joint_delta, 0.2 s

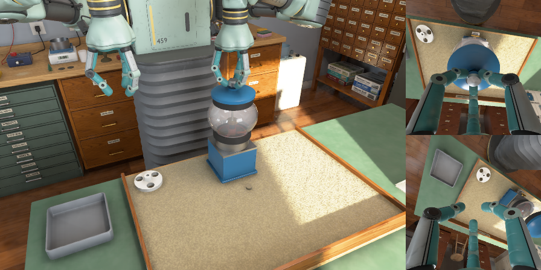R joints 111 41 -90 95 -119 128 98, 498 -223 1137, 0 0 -100, -5 100 0, 36, tips 0 -26 147, 22 13 147, -22 13 147. L joints 93 21 -72 103 -135 138 162, 454 65 1085, 0 0 -100, -66 75 0, 23, tips 0 19 146, 17 -9 146, -17 -10 146. Torso joints 380. Base. Camera 1120 -246 1393, -80 26 -55, 33 94 -3

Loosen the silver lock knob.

R500500500500500500500501i500500500m500500500 L504499498499499500497485t500490496i485506493m513509493 B500500500
